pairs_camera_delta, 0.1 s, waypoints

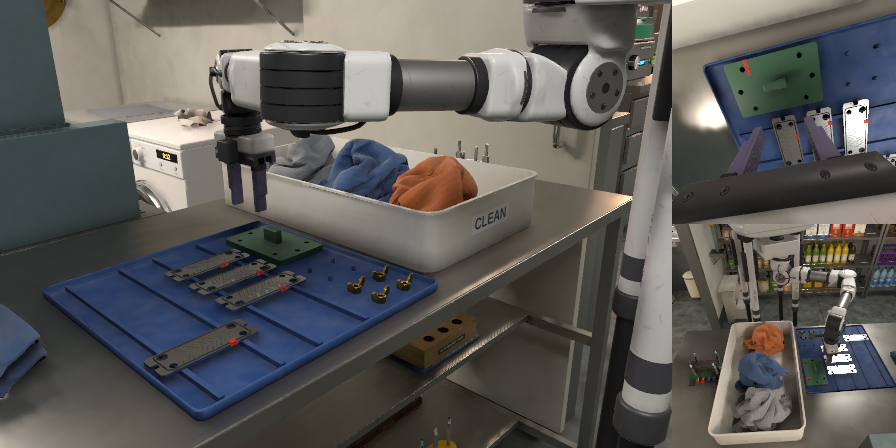R -154 -41 1020, 3 94 33, 71 21 -67, 56. Base. Camera 403, -3 -94 -33

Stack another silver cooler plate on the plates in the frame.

position x=-45 y=+36 z=-28 rotation rx=-0.5 ry=-1.1 rz=-0.3 | base forward=+0 left=+1 turn_left=+0.0
